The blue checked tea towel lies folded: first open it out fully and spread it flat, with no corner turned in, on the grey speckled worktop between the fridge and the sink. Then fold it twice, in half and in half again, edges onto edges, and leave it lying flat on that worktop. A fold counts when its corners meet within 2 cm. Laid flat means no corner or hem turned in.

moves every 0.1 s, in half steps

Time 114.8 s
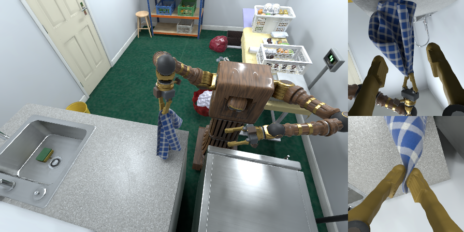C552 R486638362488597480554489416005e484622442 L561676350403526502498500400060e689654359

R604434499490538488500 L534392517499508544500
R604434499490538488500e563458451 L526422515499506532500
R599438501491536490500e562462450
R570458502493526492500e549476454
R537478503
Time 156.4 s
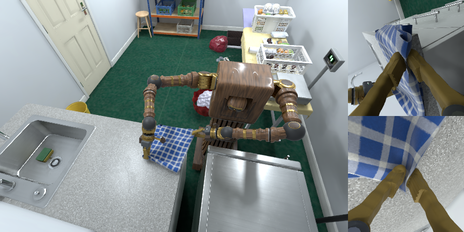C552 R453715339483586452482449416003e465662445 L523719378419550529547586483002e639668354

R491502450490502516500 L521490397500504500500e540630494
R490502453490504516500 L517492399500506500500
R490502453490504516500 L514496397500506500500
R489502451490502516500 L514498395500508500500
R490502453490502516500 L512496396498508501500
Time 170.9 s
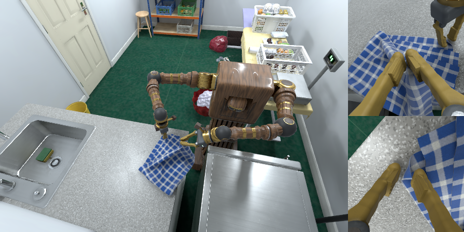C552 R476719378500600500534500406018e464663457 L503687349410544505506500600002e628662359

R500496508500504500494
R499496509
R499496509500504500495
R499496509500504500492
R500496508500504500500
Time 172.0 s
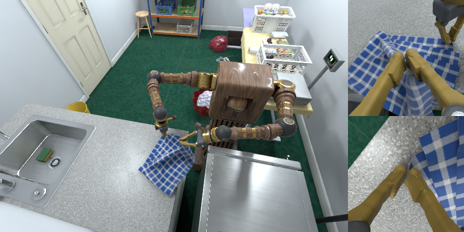C552 R476719380500600500529500404001e464664458 L503687349410544505506500600002e628662359

hold
hold
hold
hold
hold
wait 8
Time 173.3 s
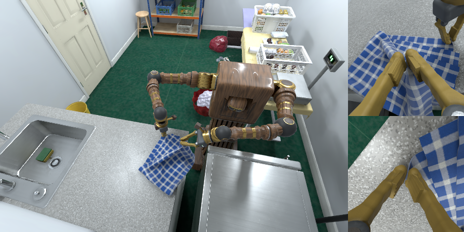C552 R476719380500600500529500404001e464664458 L503687349410544505506500600002e628662359

hold
hold
hold
hold
hold
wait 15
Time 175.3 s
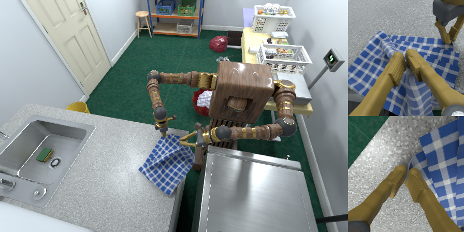C552 R476719380500600500529500404001e464664458 L503687349410544505505500600002e628662359

hold
hold
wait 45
R501492504 L504492507
R501482504e503478468 L504482507e490510501
R501470504e503464468 L504470507e490496501
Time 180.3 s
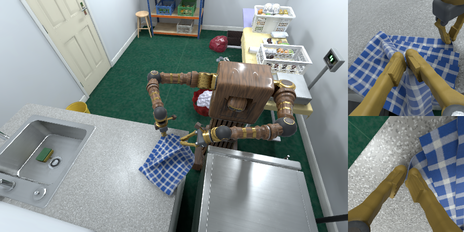C552 R476719380500600500529500404001e464664458 L503686349410544505506500600002e628661359

R501458504e503450470 L504456507e490484501
R502446506e503444470 L502444508e488480502
R502442506e503440470 L502442506e488478502
R502444506e503438468 L502444506e488478502
R499448504e503436468 L504448507e490478501
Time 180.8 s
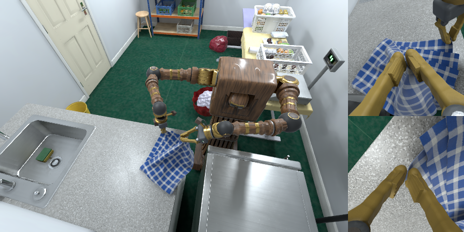C552 R476708380500600500529500404001e464655458 L503676349410544505505500600002e628651359

R499452504e503438468 L504450507e490480501
R501452504e503440468 L504450507e490482501
R501452504e503440468 L502450506e487484500
R501448504e503436468 L502448506e487480500
R501446504e503432468 L502446508e487476500
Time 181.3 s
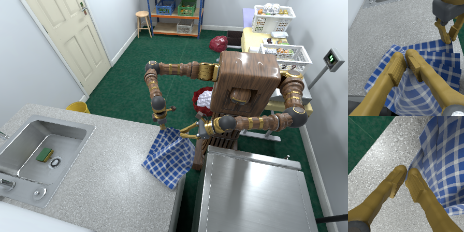C552 R476698380500600500529500404001e464645458 L503666349410544505506500600002e628641359

R502442506e503428468 L504440507e490470501
R502442506e503430468 L504442507e490472501
R501444504e503430468 L504442507e488474502
R501448504e504434465 L502446508e488478502
R501452504e504438465 L502450508e488482502
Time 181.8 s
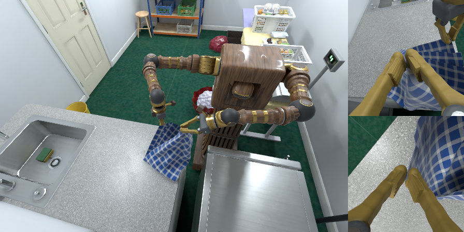C552 R476687380500600500529500404001e464633458 L503655349410544505506500600002e628629359

R502454506e502442466 L502454508e487486500
R502448506e502436466 L502448508e487482500
R502444506e502432466 L502442508e487478500
R499442504e504428465 L504438507e489474499
R499444504e504428465 L504442507e487474500
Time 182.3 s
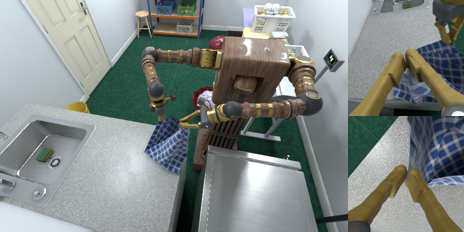C552 R476677380500600500529500404001e464623459 L503645349410544505506500600002e628619359

R499452504e503430463 L504452507e487478500
R502464506e503440463 L502464508e487490500
R502478506 L502478508e485508500
Le490522501
hold
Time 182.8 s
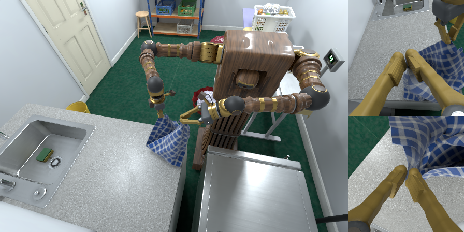C552 R476669380500600500529500404001e464615459 L503637349410544505506500600002e628611359

hold
hold
L504494507
R499494504500498500500 L504492507
R486480509499486504500 L505486509499498502500
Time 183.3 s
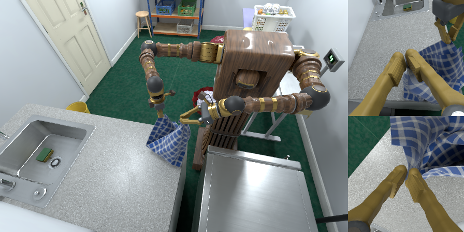C552 R476669380500600500529500404001e464615459 L503637349410544505506500600002e628611359

R471464513500472506500 L504478511499496504500
R459452517499460509500 L504472511499494504500
R455448518501456510500 L504470513499494504500
R455446516500454513500 L504468511499494504500
R455446516502454512500 L506470513499494504500
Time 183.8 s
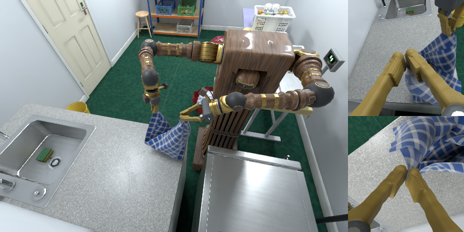C552 R468660382494600499553502415001e464615461 L503632350409542503503500600002e629607359

R455446516502454512500 L506470513499492504500
R455446516501456510500 L505470515499492504500
R455446516499456511500 L505470515497494505500
R455446516499454511500 L505470515497494505500
R455446516500454513500 L504472513499494504500
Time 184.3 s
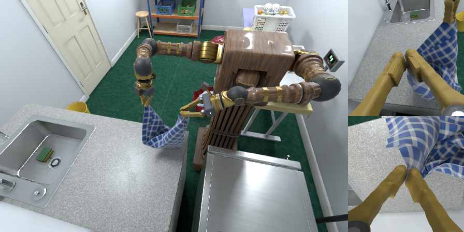C552 R459650384488599496575507435001e464615464 L503627351408539499499500600002e630600361

R455448516500454513500 L505470515499494504500
R455446516500454513500 L505472517499494504500
R455446516502454512500 L505472517499494504500
R455446516502454512500 L507474517499492504500
R455448516502456512500 L508474519499492504500
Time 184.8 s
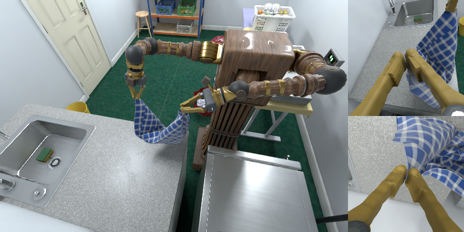C552 R448638386481598490593514466001e464614466 L503621352407536495494500600002e631593363

R452450521503456516500 L508476525499492504500
R449454526506458521500 L509480531499492504500
R447456531510460524500 L511484534499492504500
R447458531512460526500 L511486534499492504500e497494505
R445458532512460526500 L510484532499492504500e498500501
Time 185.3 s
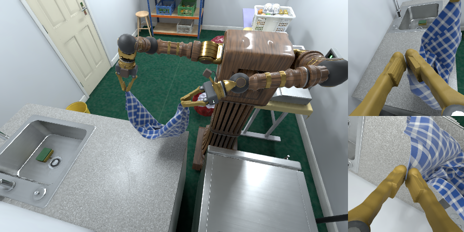C552 R437629391471595487596528497001e464614467 L504616354406533489489500599002e632588366

R445458532511460528500 L510482532499492504500e498504499
R445458534511460528500 L508482533499492504500e497508497
R445458534511460528500 L507480531499492504500e497510497
R447458531512460526500 L506478527499492504500e495510497
R447458531512460526500 L506476525499492504500e495510497
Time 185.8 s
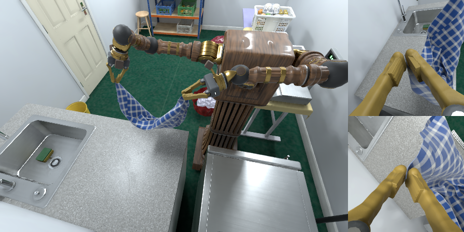C552 R425621397458589484585545527001e464615469 L505610359406529483483500598002e633589365

R447458531512460526500 L506476525499492504500
R447458531511460528500 L506476525499492504500
R447458531511460528500 L506476525499492504500
R447458531511462528500 L506476525499492504500
R447458531510462526500 L506476525497492505500
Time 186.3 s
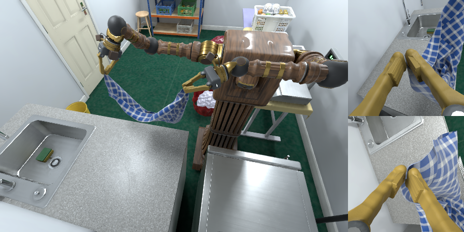C552 R413612402447582477564556553001e464617472 L506605363406526478477500597002e632588365

R447458533513462528500 L506476527497492505500
R452468542518466530500 L507482531499492504500
R459476550521472533500 L507486537499492502500
R465484555524478537500 L509492541499492502500
R466486559526480538500 L509494541499492502500
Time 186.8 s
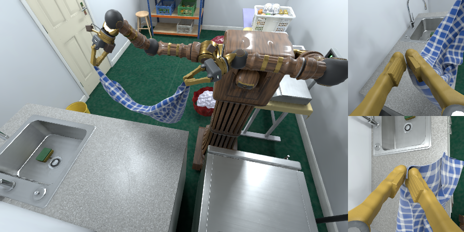C552 R403606409438574473539559571001e464621474 L507602368407523473472500596002e631587366

R466486559526480538500 L510494541499492502500
R466486559526480538500e502520514 L510494541499492502500
R466486559526480538500e503518518 L509494541499492502500
R466486561528480537500 L509494543499492502500
R468488560528480537500 L509492541501492502500
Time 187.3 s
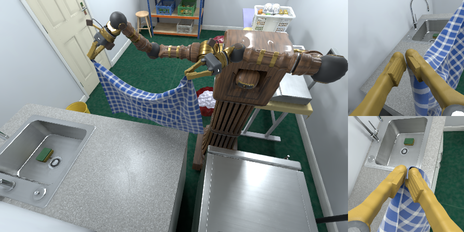C552 R396604421424559475512551585001e466630480 L509601376408521467467500594002e628586368

R468484558526480538500e510522524 L509492543499492502500
R468484558526480538500 L509492541499492502500
R466486559526482538500 L509494541499492502500
R466486559526482538500 L509492543499492502500
R468486558526480538500 L509492543501492502500
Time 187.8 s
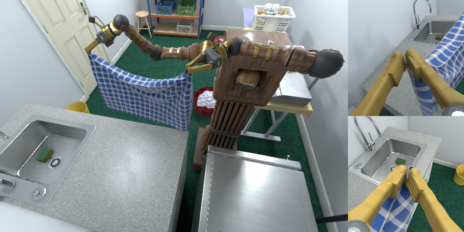C552 R388601434413540473485531594001e469638486 L511599385410519461461500592002e625583372

R468486558526480538500 L509492541499492502500
R468486558526480538500 L509494541499492502500
R467486556526480538500e516510531 L510492541499492502500
R468486554524482537500e514500533 L510492539499492502500
R479490540516488526500e510494524 L507494531
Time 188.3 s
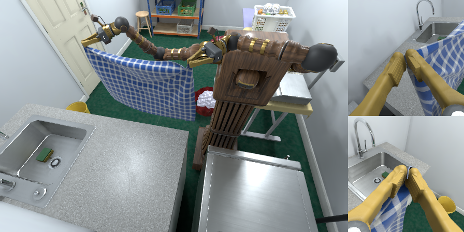C552 R381599444409524466467508594001e473644493 L512598392412517457456500590002e621580377

hold
L502498508
R499496504501500502500
hold
hold
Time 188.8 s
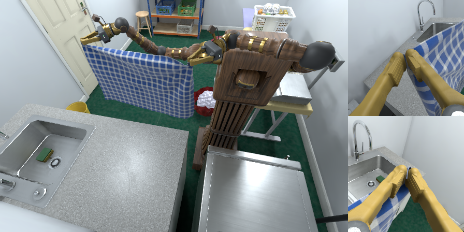C552 R379598447408517464463500593001e475645496 L513598394412517455454500589002e620580378

hold
hold
L501496504
R501498504
hold
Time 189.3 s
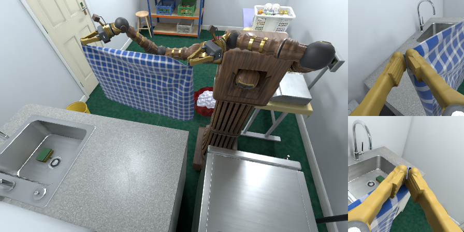C552 R379598447408517464463500593001e475645496 L513598395412517455454500589002e620580378

hold
hold
hold
hold
hold
